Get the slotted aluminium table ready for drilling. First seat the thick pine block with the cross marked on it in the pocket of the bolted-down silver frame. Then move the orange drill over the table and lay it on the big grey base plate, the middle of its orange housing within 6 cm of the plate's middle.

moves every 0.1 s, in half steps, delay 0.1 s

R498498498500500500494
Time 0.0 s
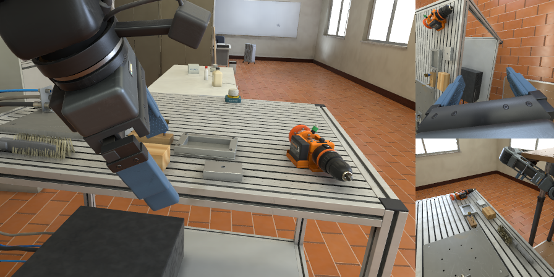C519 R490536333535583543520539410094e463473396

R494500510
R490504528498502500500
R483512554494506500504
R477518576490508500500e459540604
R473522594490508500500e449568625
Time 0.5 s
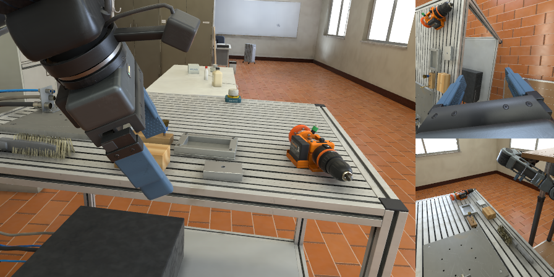C519 R488538341536584540517536408088e459474404

R471524600490510502500e426562627
R469526604488510502500e395538625
R469524604488510502500e379538619
R467524604490510502500
R469524602490510502500
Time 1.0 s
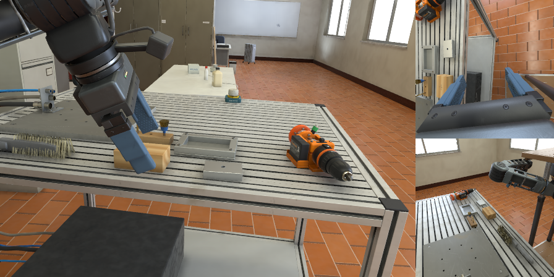C519 R480546369538588527508526404088e436488437

R469526604488508502500
R469526604488508502500
R469524604490510504500
R469524604490510504500
R469524604490510504500
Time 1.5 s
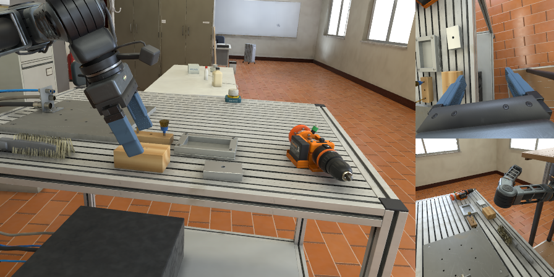C519 R472554400538592512497514401088e388509459

R467524604490510502500
R469524604490510504500
R469524604490510504500e404556485
R473520594490508504500
R477516576492508502500
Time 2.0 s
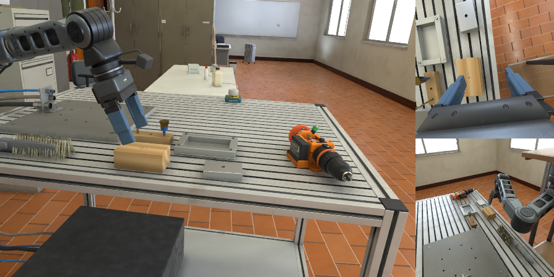C519 R464561428535594499488504401088e359524457

R481512558494506502500
R485508544496504502500
R492504526
R498500508
hold
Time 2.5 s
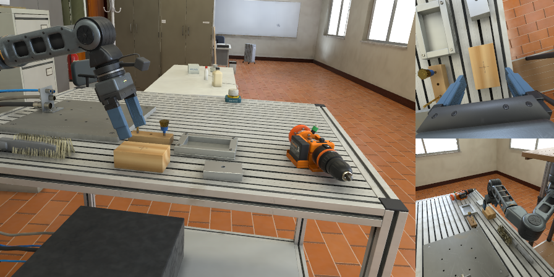C519 R461563439534594495485500401088e353527455

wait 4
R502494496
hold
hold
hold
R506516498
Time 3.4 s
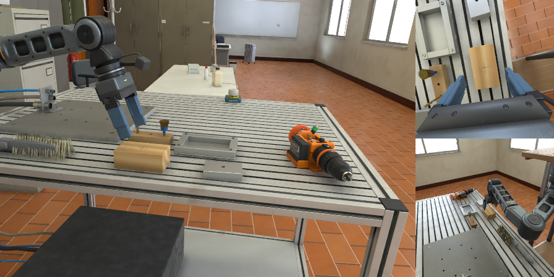C519 R461563438534594495485500401088e353527455

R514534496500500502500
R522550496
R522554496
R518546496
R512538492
